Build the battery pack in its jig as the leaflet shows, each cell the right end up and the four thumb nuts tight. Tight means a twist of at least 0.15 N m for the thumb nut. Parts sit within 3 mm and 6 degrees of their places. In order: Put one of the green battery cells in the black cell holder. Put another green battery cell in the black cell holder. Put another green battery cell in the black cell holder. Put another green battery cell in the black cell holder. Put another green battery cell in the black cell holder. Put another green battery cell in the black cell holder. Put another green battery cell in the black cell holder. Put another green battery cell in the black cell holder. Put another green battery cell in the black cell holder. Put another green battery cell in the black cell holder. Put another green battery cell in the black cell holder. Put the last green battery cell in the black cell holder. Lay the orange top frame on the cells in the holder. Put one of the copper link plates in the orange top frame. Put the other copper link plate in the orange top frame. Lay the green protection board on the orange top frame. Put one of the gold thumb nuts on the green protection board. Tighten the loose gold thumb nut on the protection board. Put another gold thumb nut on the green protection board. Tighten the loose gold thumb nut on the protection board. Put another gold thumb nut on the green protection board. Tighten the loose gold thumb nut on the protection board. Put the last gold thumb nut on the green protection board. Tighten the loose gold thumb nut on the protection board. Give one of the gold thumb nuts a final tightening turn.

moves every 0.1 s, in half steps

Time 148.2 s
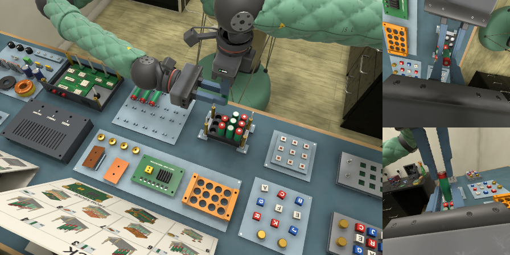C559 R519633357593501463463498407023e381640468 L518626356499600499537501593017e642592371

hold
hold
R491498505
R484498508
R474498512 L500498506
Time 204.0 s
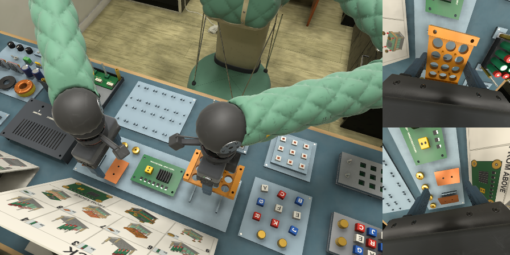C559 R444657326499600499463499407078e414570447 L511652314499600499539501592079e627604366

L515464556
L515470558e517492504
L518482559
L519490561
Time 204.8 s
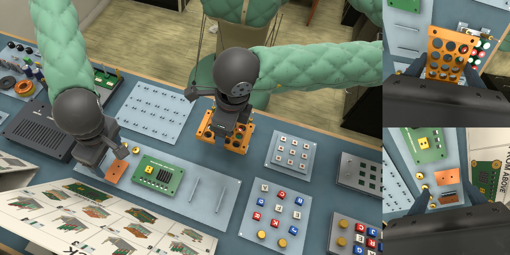C559 R444657326499600499463499407078e414570447 L518646339499600498538502592079e641601369

L517498564502500499500
L517498558
L514498550e512502504
L511498541
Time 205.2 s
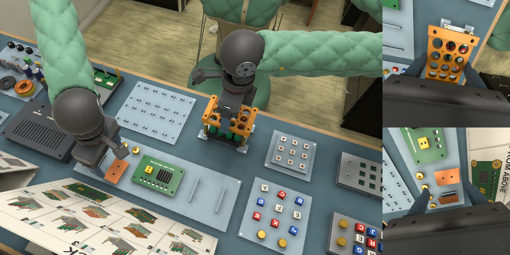C559 R444657326499600500463499407078e414570447 L522646351499600499538501592079e646601371

L505500526500498500500
L500502513
L500506504
L500510504
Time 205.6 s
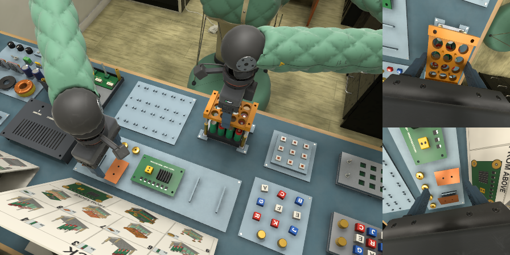C559 R444657326499600499463499407078e414571447 L523647354499600499537501593079e647602371

L500508504
L500506504
hold
hold
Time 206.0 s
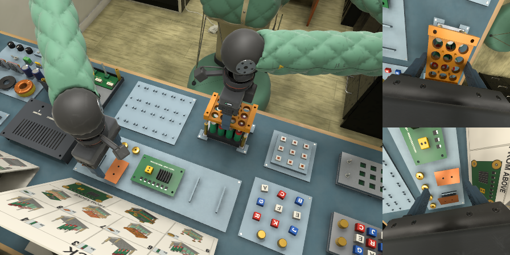C559 R444657326499600499463499407078e414571447 L523650354499600499537501593079e648603371

hold
L499498503
L497500503
L497500503500502500500
L497500503
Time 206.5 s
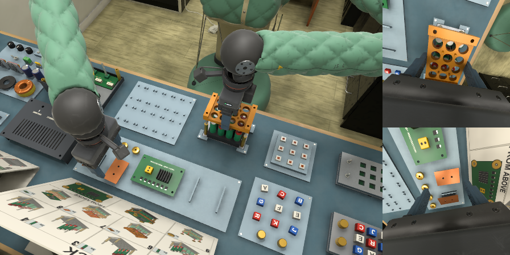C559 R444657326499600499463499407078e414571447 L523650354499600499538501593079e647603371

hold
hold
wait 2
L501498504
hold
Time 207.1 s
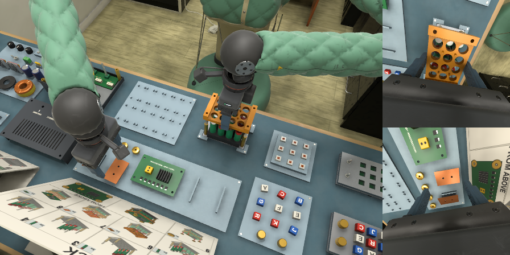C559 R444657326499600499463499407078e414571447 L523650354499600499538501592079e647603371

L501498502
L499500503
hold
L499500503
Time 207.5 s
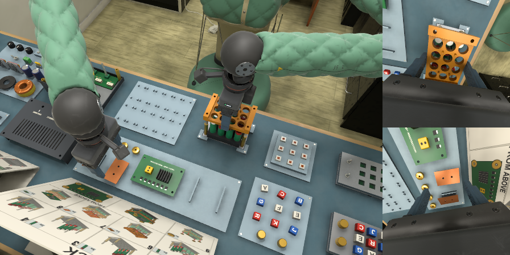C559 R444657326499600499463499407078e414571447 L523651354499600499538501592079e648604371

hold
hold
hold
L499498503
L497500503
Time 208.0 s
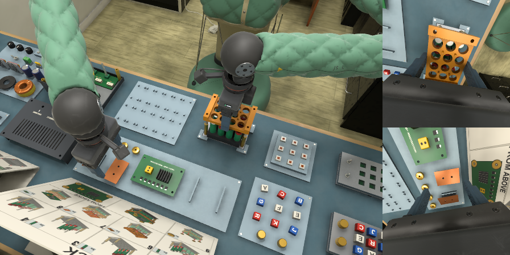C559 R444657326499600499463499407078e414571447 L523652354499600499538501592079e648604371

L497502503
hold
L499500503
L499502503
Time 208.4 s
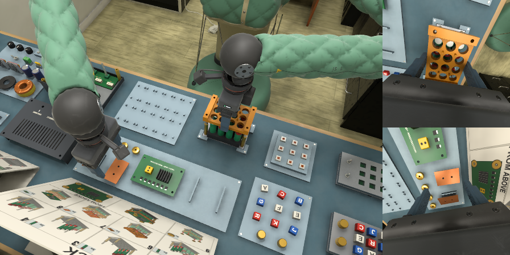C559 R444657326499600499463499407078e414571447 L523652354499600499538501592079e647604371

hold
L499500503
hold
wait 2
L499498503
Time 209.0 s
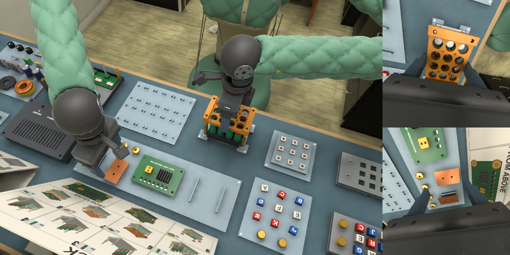C559 R444657326499600499463499407078e414571447 L523653354499600499538501592079e647605371

L499500503
L499502503
L500502504
L500504504
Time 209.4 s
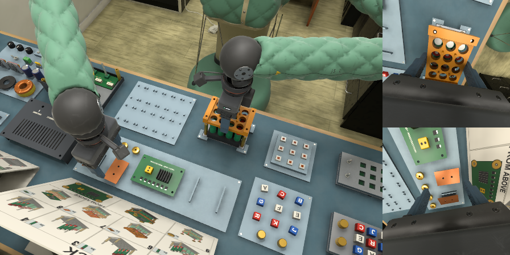C559 R444657326499600499463499407078e414571447 L523654354499600499538501592079e648605371

L500504504
L499506503
L499504503
L499504503
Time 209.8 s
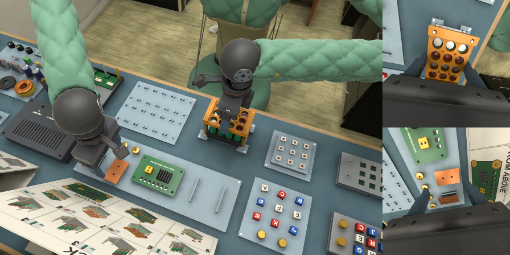C559 R444657326499600499463499407078e414570447 L523656354499600499538501592079e648606371

L499502503
L499502503
L499500503
hold
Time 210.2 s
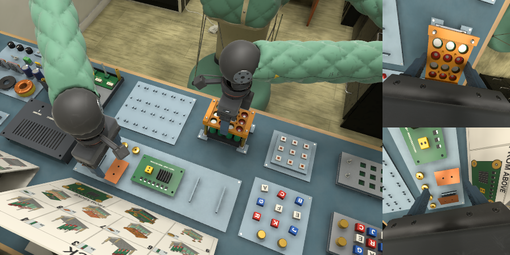C559 R444657326499600499463499407078e414571447 L523657354499600499538501592079e648606371

hold
L499498503
L501500502
L501502502
L499502503
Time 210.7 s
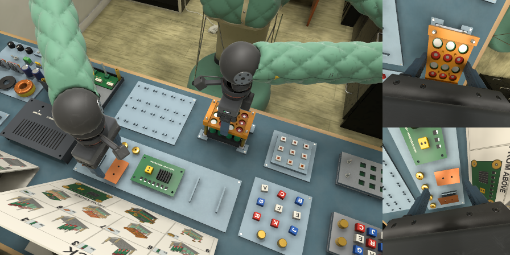C559 R444657326499600499463499407078e414571447 L523658354499600499538501592079e648607371

L499504503
L499504503
L499502503
L499500503
L499502503
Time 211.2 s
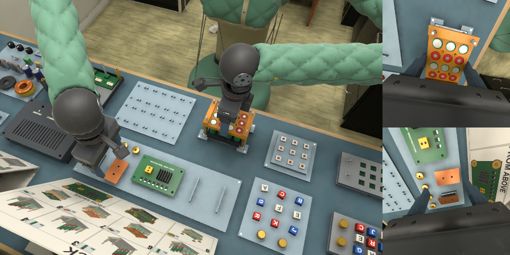C559 R444657326499600499463499407078e414570447 L523659354499600499538501592079e648607371

hold
L499504503
hold
hold
L499504503500500500517
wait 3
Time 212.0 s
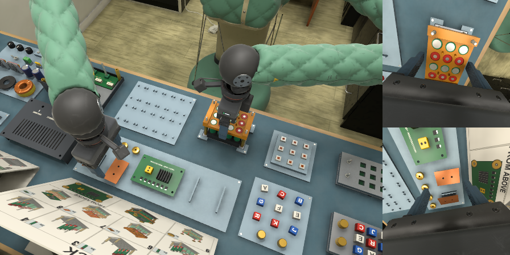C559 R444657326499600500463499407078e414571447 L523660354499600500538501592096e648608371

hold
hold
hold
hold
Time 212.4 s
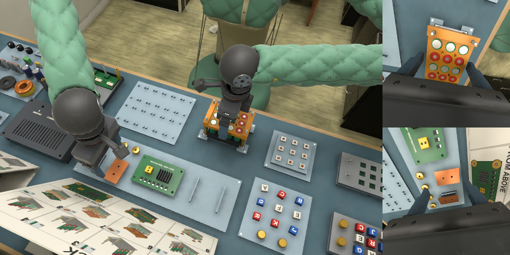C559 R444657326499600499463499407078e414570447 L523659354499600499538501592096e648608371

hold
L499480503
L499462503e490484497
L499444503
L500438504
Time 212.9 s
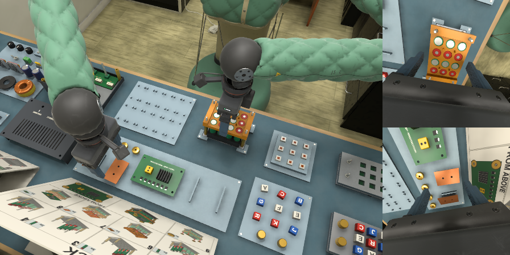C559 R444657326499600499463499407078e413569446 L523653354499600499538501592096e648604371

L500446504
L501452502
L508470499504500509500
L516484496506500517500
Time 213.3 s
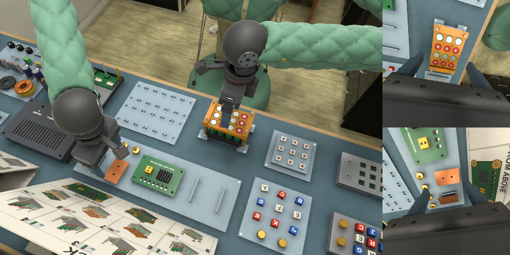C559 R444657326500600499463499407078e414570446 L523644354497600500538501592096e649602372

L514494497505500513500
L504496500
hold
hold
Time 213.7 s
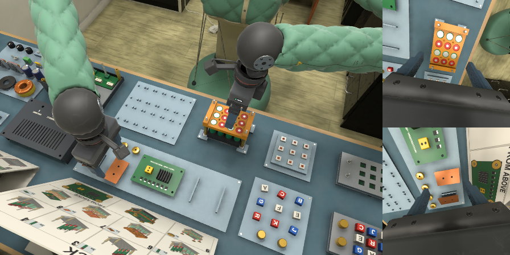C559 R444657326499600499463499407078e413570446 L525644353491600502538501592096e653604373

L513496495506500511500
L529494487510500522500
R503500503 L546494481511498530500
R501504502500502500500 L549494482512500532500
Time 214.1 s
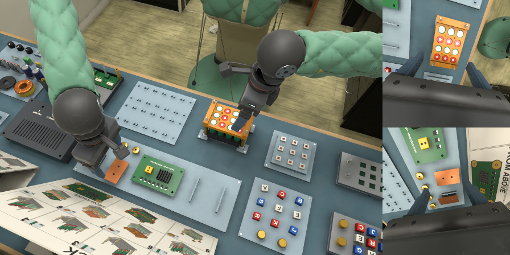C559 R444657326499600499463499407078e414570446 L530643351478597508538501593096e663608377

R499508503 L550496479514500531500
R497510503 L547494478514500531500
R499512503500502500500 L552492479514500531500
R499514503 L556490479514500533500e567534541
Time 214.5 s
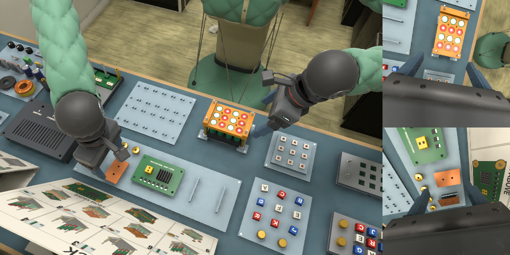C559 R444660326499600500462500408078e413571446 L541643346457589517538501593096e679617385

R500514500500502500500 L559490476514500533500
R500514500500502500500 L560492473515500535500
R500518500500504500500e506542483 L559496474514500533500
R502518499 L555492475513500534500e541530536
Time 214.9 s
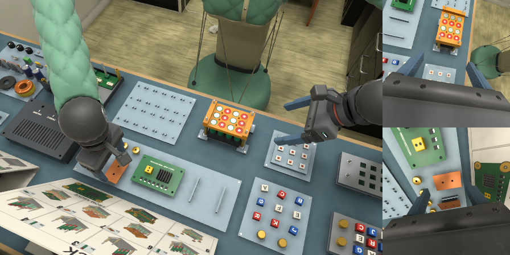C559 R445663326499600500460500408078e413573445 L554642341437573525538500593096e692623395

R500518500e500546483 L552490478512500532500
R500512500498502501500 L551486481514500531500e530518529
R499516503e501544485 L543492484512500527500
R500508500499502498500 L537488484511500528500e517516517
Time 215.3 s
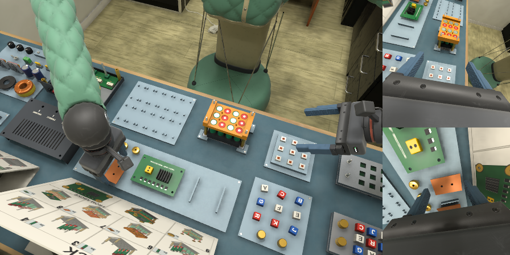C559 R445667325499600499459499409078e412577444 L564640336423555531538501593096e700627403

R499514503501502497500 L532496488512500526500
R498502501500502500500 L522488492510500522500
L512496498507500512500
L503496501502500506500
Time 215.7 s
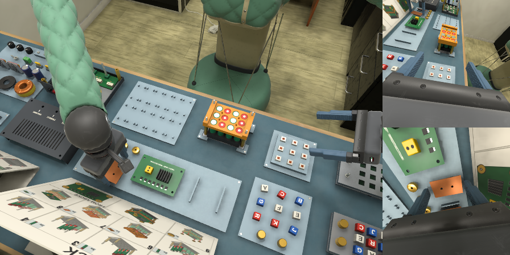C559 R445669325499600500458500409078e411580444 L569640334415541534537500593096e704629406

L499496503
hold
hold
R501500502
R500502500
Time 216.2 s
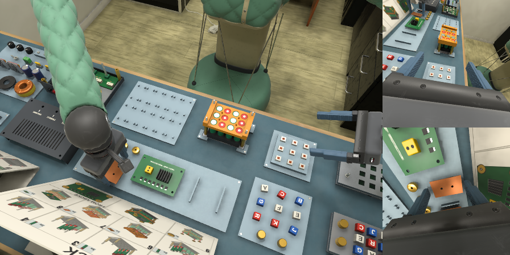C559 R445670325499600500458500409078e411580444 L569640334415540534537500593096e704629406

R500502500
R500502500
hold
hold
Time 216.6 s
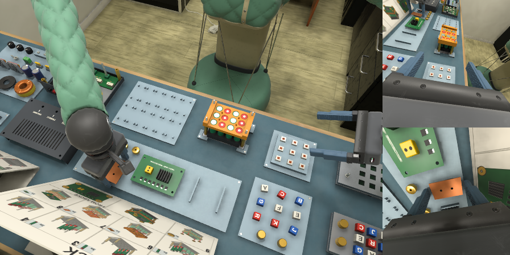C559 R445671325499600500458500409078e412580443 L569640334415540534537500593096e704629406

hold
R499498503500502500460
R499498503500502500460
R499498503500500500460
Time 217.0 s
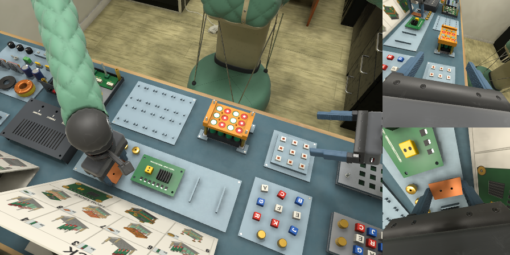C559 R445671325499600500457500410066e412580443 L569640334415540534537500593096e704629406

R499496503500500500490
R499496503500500500490
R499496503498500501490
hold
hold
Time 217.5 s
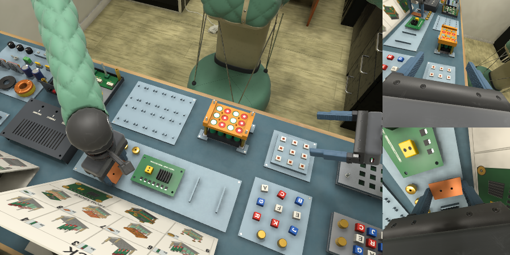C559 R445671325499600499457499410066e412580443 L569640334415540534537500593096e704629406

hold
hold
R499488503
R497476503
R497466503
